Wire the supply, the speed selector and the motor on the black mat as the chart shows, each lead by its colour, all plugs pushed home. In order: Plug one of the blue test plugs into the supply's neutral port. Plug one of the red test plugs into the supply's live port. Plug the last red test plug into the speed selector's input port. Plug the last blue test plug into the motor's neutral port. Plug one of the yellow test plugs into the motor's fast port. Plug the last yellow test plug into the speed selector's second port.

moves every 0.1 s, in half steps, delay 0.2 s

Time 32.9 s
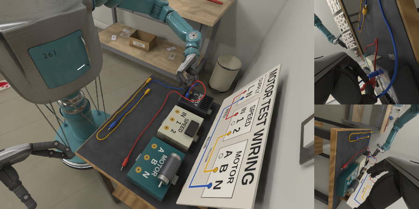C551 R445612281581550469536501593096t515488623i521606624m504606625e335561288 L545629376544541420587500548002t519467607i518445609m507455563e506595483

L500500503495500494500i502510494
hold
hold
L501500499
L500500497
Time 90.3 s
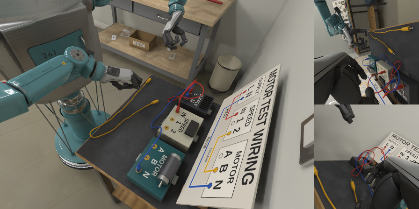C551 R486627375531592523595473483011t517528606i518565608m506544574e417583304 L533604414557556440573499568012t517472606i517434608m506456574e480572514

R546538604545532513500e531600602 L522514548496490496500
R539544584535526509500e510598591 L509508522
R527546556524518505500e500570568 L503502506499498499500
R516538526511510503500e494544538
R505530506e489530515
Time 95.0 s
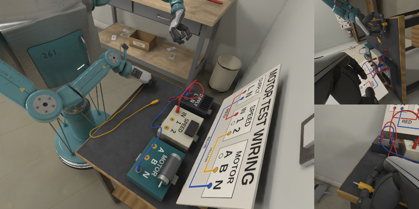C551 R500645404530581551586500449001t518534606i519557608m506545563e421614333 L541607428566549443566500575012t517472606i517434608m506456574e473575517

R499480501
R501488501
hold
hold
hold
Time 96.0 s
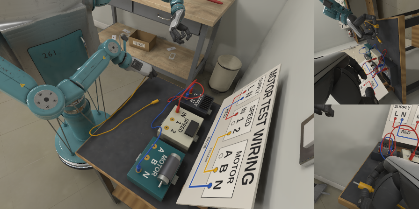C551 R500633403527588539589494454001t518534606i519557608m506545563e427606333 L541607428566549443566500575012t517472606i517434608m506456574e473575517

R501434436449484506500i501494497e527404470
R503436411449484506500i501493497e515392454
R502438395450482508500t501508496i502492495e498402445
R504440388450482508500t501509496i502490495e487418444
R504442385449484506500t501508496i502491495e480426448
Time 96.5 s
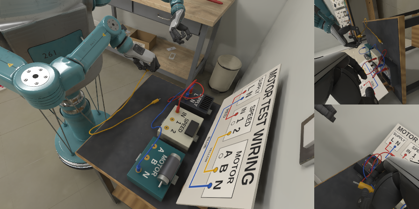C551 R500617384519598502594482473001t518535606i518557608m506545563e432581325 L541607428566549443566500575012t517472606i517434608m506456574e473575517

R504448385450484505500t501505498i501494497
R504454385450484505500e470452452
R501476388449484506500
R501496391449484506500t500506497
R500510394449482506500
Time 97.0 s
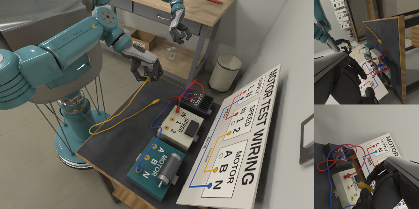C551 R500605348517588456598480500001t518534606i519557608m506545563e425566311 L541607428566549443566500575012t517472606i517434608m506456574e473575517

R502518393449484506500
R499520390449484506500
R497522387452484506500e462490464
R496530392454484506500e462496467
R500542402459486505500e471512475
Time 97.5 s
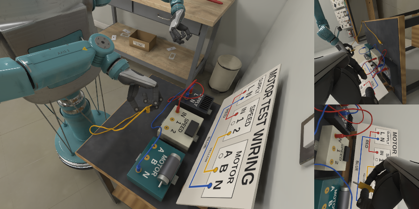C551 R500609317523560423597492522001t518534606i519557608m506545563e415562301 L541607428566549443566500575012t517472606i517434608m506456574e473575517

R503562429472490502500e484530485
R505576458484494501500e500544497
R505572482493498501500i501493496e506544503
R504560496e508538506
R503536500e505524506
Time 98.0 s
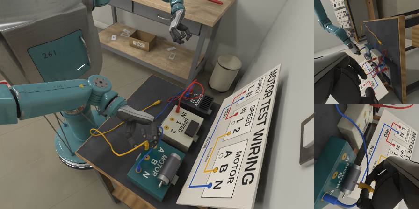C551 R501626303527545415596499529001t518534606i519557608m506545563e412570298 L541607428566549443566500575012t517472606i517434608m506456574e473575517

R500520500e503512503
R499510501
hold
hold
hold
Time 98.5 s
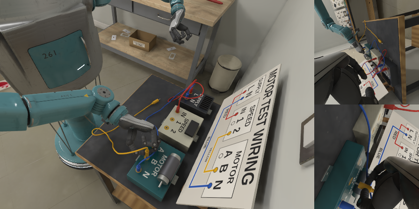C551 R501630303527545415596499529001t518534606i519557608m506545563e413574299 L541607428566549443566500575012t517472606i517434608m506456574e473575517

R501498499
R504500496
R504502496
R501506499
R499506499
R499506499
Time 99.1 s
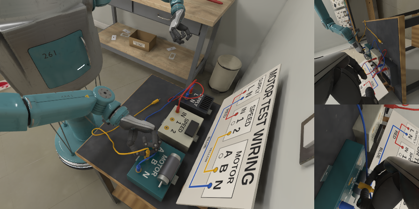C551 R502630302527545415596499529001t518534606i519557608m506545563e413574299 L541607428566549443566500575012t517472606i517434608m506456574e473575517

R500508500
R501508501
hold
R500502500
hold
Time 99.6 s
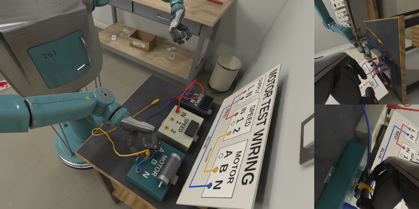C551 R502632302527545415596499529001t518535606i519557608m506545563e413575299 L541607428566549443566500575012t517472606i517434608m506456574e473575517

hold
R500508500
R500514500
R500520500t501507497i501492496
R499524499t501509496i501491495
R497526500t502510496i502489495
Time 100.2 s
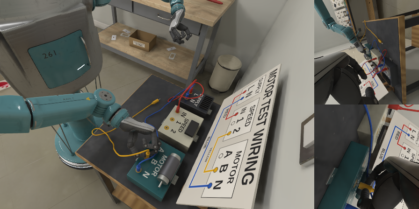C551 R502633302527545415596498529001t517535605i519557607m506545563e413577299 L540607428566549443566500575012t517472606i517434608m506456574e473575517

R499528499t503511495i502488494
R500516497t503513494i502487493
Rt503514493i501487492
R499504501
R499496501500498503500
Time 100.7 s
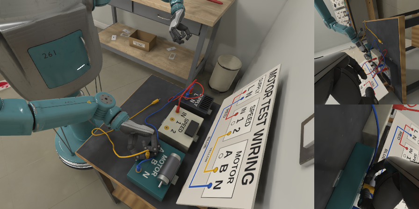C551 R502636302527545415596498529000t516535605i521555608m506545563e413579300 L540607428566549443566500575012t517472606i517434608m506456574e473575517

R499494499i501486491
hold
hold
hold
R503490500
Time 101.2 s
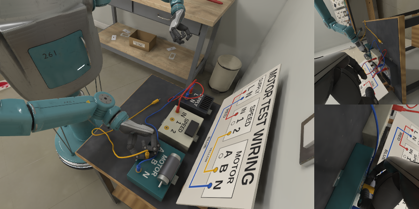C551 R502636302527545415595499530000t517535606i520556608m506545563e413578299 L541607428566549443566500575012t517472606i517434608m506456574e473575517

R503486500
R501496501e507492505
R500514500
R500524500t503512495i501489494
R499528499t503509496i501491495m500501499
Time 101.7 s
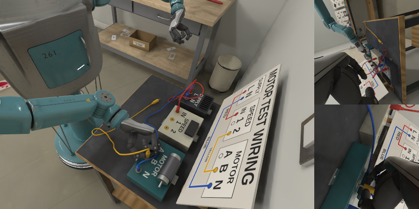C551 R502635302527545415595498530000t515535605i520556608m506545563e413577300 L541607428566549443566500575012t517472606i517434608m506456574e473575517

R499526499t505511496i502489494
R499520499t505512495i502488493
R499512499t506513494i502486492
R497506500t505515493i499486491
R497506500t505515493
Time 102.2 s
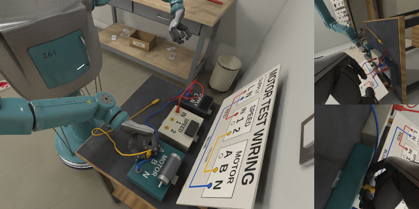C551 R502636302527545415595498530000t514535605i520556608m506546562e413578300 L540607428566549443566500575012t517472606i517434608m506456574e473575517

Rm500499501
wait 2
Rt505513494i502487492m500500501
Rt505506498i501495496m500499505
Rt504498502i499504499m500501507
Rt504495501i499507499m500499509
Rt503495501i499507500m500499507
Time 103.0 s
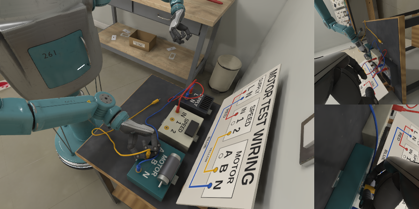C551 R502636302527545415596498530001t515535606i519558608m506544567e413578299 L540607428566549443566500575012t517472606i517434608m506456574e473575517

Rt502496500i499505500
Ri499503500m500500503
Rt499500500i499502500m500501503
R500494497t499501500
R500480497
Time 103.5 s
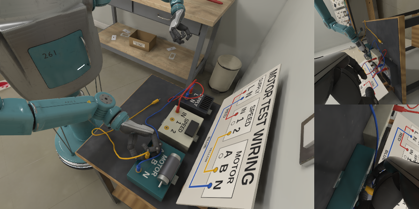C551 R502636303527545415595498530010t518529607i518565607m506543574e413578300 L541607428566549443566500575012t517472606i517434608m506456574e473575517

R499470496i500500501m500500501
R497470500i500498500
R499476501m500500499
R499488501
hold
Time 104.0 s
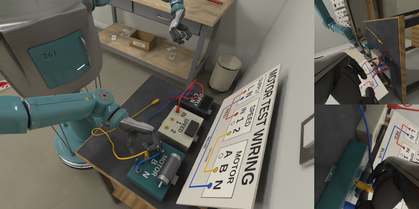C551 R501630302527545415595498530009t517530607i518565608m506544576e412575298 L541607428566549443566500575012t517472606i517434608m506456574e473575517

Rm500500499
hold
Rt500504500i500495500
hold
Rt500504500i500495500
Ri501495500
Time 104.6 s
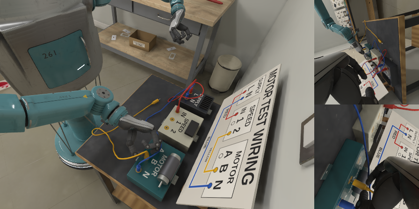C551 R501629302527545415595499530004t517533607i518560608m506544574e412574298 L541607428566549443566500575012t517472606i517434608m506456574e473575517

Rt500502500i501495500
Rt500498499i500499499
Rt501502497i501497497m500500499
Rt501507495i501493495m500500497
Rt501510495i501491495
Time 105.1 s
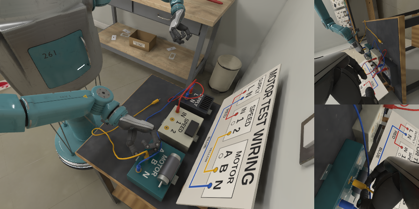C551 R501629302527545415595499530001t518534606i519557607m506544574e412574298 L541607428566549443566500575012t517472606i517434608m506456574e473575517

Ri501492496m500500497
Rt501510496i502490496m500500497
Rt501511495m500500497
Ri502490495m500500497
Rt502513493i502488493m500500497
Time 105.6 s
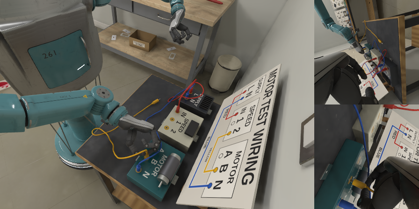C551 R501629302527545415595498530000t518536606i520555607m506544569e412574298 L541607428566549443566500575012t517472606i517434608m506456574e473575517

Rt502514492i502486492m500500497
Rm500500497
R500504500t502513493m500500497
R500508500m500501498
R499514499
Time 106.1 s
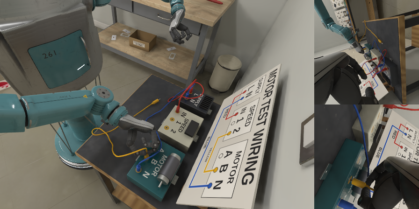C551 R501629302527545415596498530000t518537605i519553607m507544564e412574298 L541607428566549443566500575012t517472606i517434608m506456574e473575517

R497518500e504504504
R497520500
R499520501
R499520501
hold
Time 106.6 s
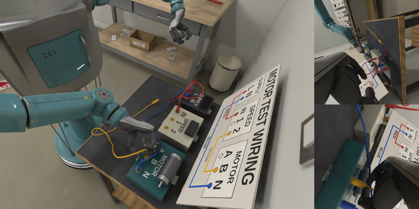C551 R502631302527545415596498529000t517538605i519553607m507545563e412575299 L541607428566549443566500575012t517472606i517434608m506456574e473575517

R499508501
R499500501
R499496501
hold
hold
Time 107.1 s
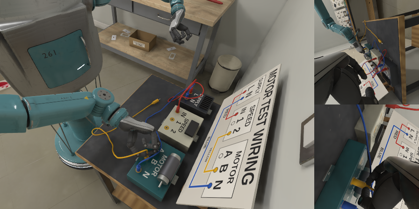C551 R502631302527545415596499530000t518538605i519553607m507545563e412575298 L541607428566549443566500575012t517472606i517434608m506456574e473575517

Rt502513493
Rt501508496i502493495m500500502
Rt500498499i500503499m500499507
Rt499492502i498511501
Rt499492500i496511501m500500506
Rt499492501i497510501m500500505
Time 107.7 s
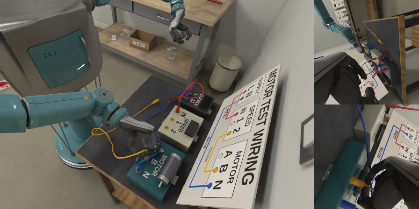C551 R501630302527545415596498530000t518536605i520557607m507544569e412575298 L541607428566549443566500575012t517472606i517434608m506456574e473575517

Rt500496500i499503500
hold
hold
R500496503
R498492510
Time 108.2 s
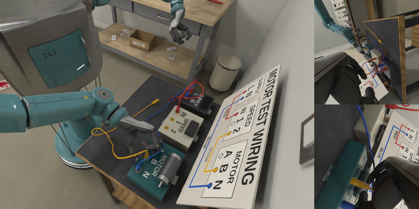C551 R501630302527545415595499530011t518528606i517565608m507544574e412575298 L541607428566549443566500575012t517472606i517434608m506456574e473575517

R493482522
R490474534501502499500
R488468546509504498500
R492466556517510495500e515484511
R496470561532516490500e519494515
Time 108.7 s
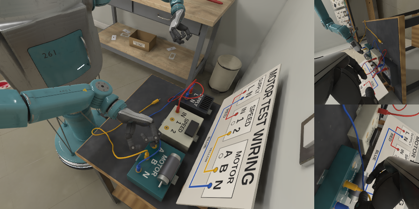C551 R499625309527547416596497528011t518528606i518565608m507544574e413572299 L541607428566549443566500575012t517472606i517434608m506456574e473575517

R500476562543520488500
R502480561547524487500
R503482560550524487500
R503486560552524485500
R500488559552524485500e513522518
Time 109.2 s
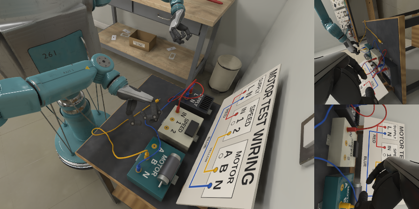C551 R499619327519574435598479505011t518528606i518565608m507544574e417575303 L541607428566549443566500575012t517472606i517434608m506456574e473575517

R499488561549524485500e515522519
R500490562549524485500e513528520
R504498558550524487500e510536520
R508504553552524485500e508540520
R511510550550524484500
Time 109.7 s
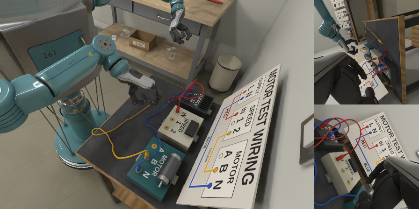C551 R500618346520595476590472467011t518528606i518565608m507544574e421582308 L541607428566549443566500575012t517472606i517434608m506456574e473575517

R515516549549524485500
R516518550550524487500
R516516550552524485500
R515516549550524484500e497550527
R513520547549524485500e496550528
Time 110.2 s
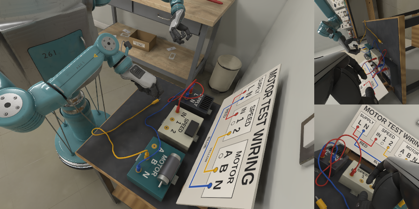C551 R504622361533593516576484437011t518528606i518565608m507544574e422596315 L541607428566549443566500575012t517472606i517434608m506456574e473575517

R514532544543520488500e492552529
R512548537533516489500e491540522
R509568522520510492500e487526509
R502578509510506496500e483528505
R500566500504502499500e484526504
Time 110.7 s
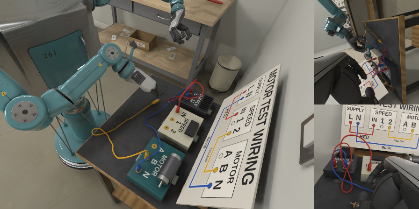C551 R508632371545582536565499424011t518528606i518565608m507544574e420607321 L541607428566549443566500575012t517472606i517434608m506456574e473575517

R500544500
R500522500
hold
hold
R500500497
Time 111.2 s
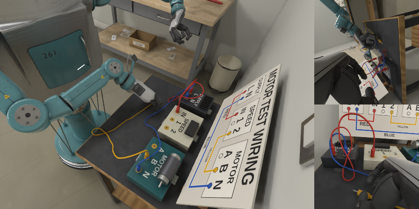C551 R508642371546581538564500423011t518528606i518565608m507544574e417611322 L541607428566549443566500575012t517472606i517434608m506456574e473575517

R500502497
R500510500
R501518501
R503524503
R503526503
R501522501
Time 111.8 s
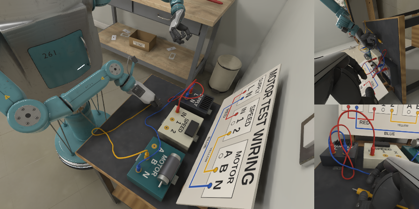C551 R508646371545581538564500423011t518528606i518565608m507544574e417613323 L541607428566549443566500575012t517472606i517434608m506456574e473575517

R500514500
R501508499
R501504499
hold
Rm499500501
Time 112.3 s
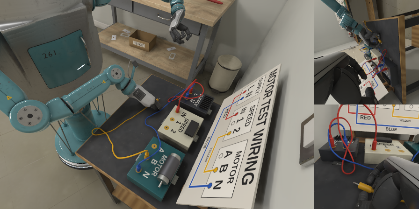C551 R508649371546581538564500423011t518528606i518565607m507544574e416614324 L541607428566549443566500575012t517472606i517434608m506456574e473575517

Rt500503500i500498500
Rt500505500i501495500m500500501
hold
Ri501495500
Ri500495500
